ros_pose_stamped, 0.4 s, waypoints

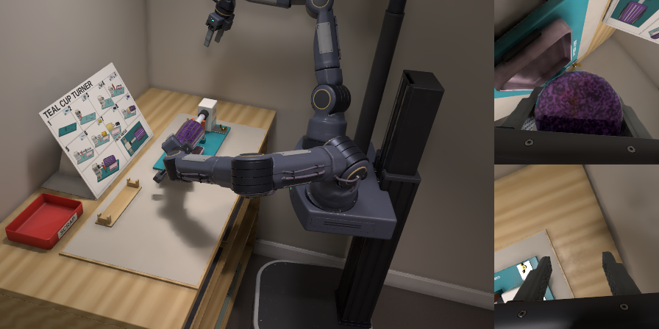R 518 -443 301, 30 -16 -94, -47 -88 0, 60. L 553 18 96, 14 -94 -30, 70 -12 71, 76. Base. Camera 313 1292 892, 1 -84 -55, -99 -7 9
right_pose: {position: {x: 0.5181, y: -0.4432, z: 0.3015}, orientation: {x: 0.956, y: -0.238, z: 0.167, w: 0.042}}
right_gripper: {position: 0.0603}
left_pose: {position: {x: 0.5527, y: 0.0184, z: 0.0961}, orientation: {x: 0.727, y: 0.345, z: -0.172, w: 0.568}}
left_gripper: {position: 0.0761}
base: {forward: 0.0000, left: 0.0000, turn_left: 0.000}

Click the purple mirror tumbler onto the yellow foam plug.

right_pose: {position: {x: 0.5180, y: -0.4433, z: 0.3014}, orientation: {x: 0.956, y: -0.238, z: 0.167, w: 0.042}}
left_pose: {position: {x: 0.5508, y: 0.0137, z: 0.0972}, orientation: {x: 0.727, y: 0.344, z: -0.173, w: 0.569}}
left_gripper: {position: 0.0661}
